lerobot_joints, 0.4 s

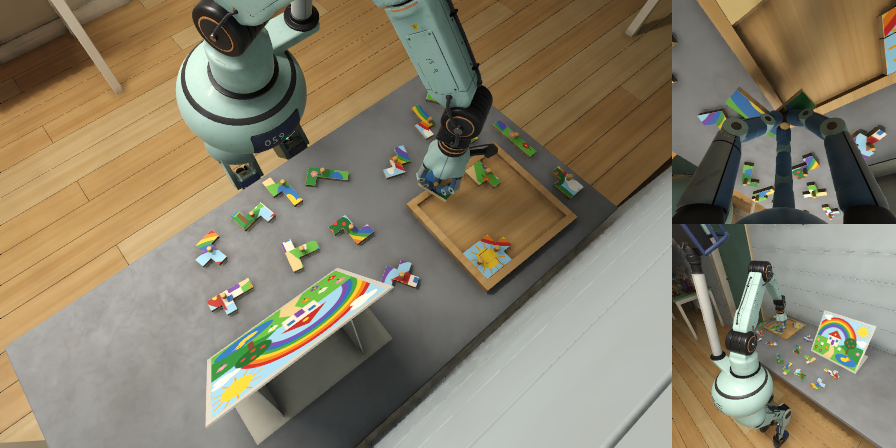R joints -22 32 105 -6 36 88, 430 182 85, -1 -1 -100, 47 -88 0, 7, tips 0 -11 147, 11 6 146, -11 6 147. Torso joints 255. Base. Camera 681 -294 932, -34 25 -91, 63 78 -2
{"j1.pos": -21.8, "j2.pos": 32.2, "j3.pos": 105.0, "j4.pos": -5.7, "j5.pos": 35.6, "j6.pos": 88.1, "grip.pos": 5, "thumb_x.pos": 0.0, "thumb_y.pos": -10.6, "thumb_z.pos": 146.6, "index_x.pos": 10.7, "index_y.pos": 6.0, "index_z.pos": 146.3, "middle_x.pos": -10.7, "middle_y.pos": 5.7, "middle_z.pos": 146.8, "t1.pos": 255.0, "forward.pos": 0.0, "left.pos": 0.0, "turn_left.pos": 0.0}

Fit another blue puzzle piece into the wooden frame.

{"j1.pos": -20.3, "j2.pos": 37.6, "j3.pos": 98.7, "j4.pos": -5.5, "j5.pos": 35.6, "j6.pos": 99.5, "grip.pos": 0, "thumb_x.pos": 0.0, "thumb_y.pos": -4.8, "thumb_z.pos": 143.0, "index_x.pos": 3.2, "index_y.pos": 1.7, "index_z.pos": 142.0, "middle_x.pos": -3.5, "middle_y.pos": 1.7, "middle_z.pos": 142.8, "t1.pos": 255.0, "forward.pos": 0.0, "left.pos": 0.0, "turn_left.pos": 0.0}
